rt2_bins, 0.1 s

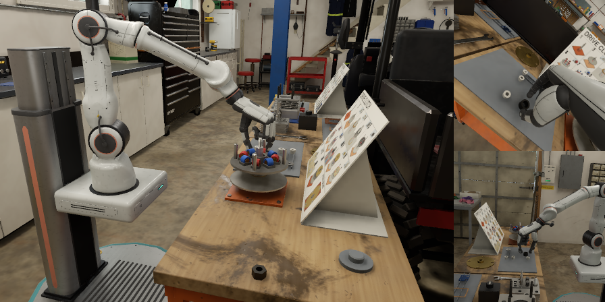R 548 173 36, 4 1 -100, 99 17 4, 21, tips 21 37 177, 21 96 178, 9 62 106, -14 57 94, -31 55 84. Base. Camera 718 -954 419, -23 91 -33, 97 25 1

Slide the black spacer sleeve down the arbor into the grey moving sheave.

0 128 128 126 128 128 128 215 128 128 128 128 128 128 128 128 128 128 128 128 128 128 128 128 128 128
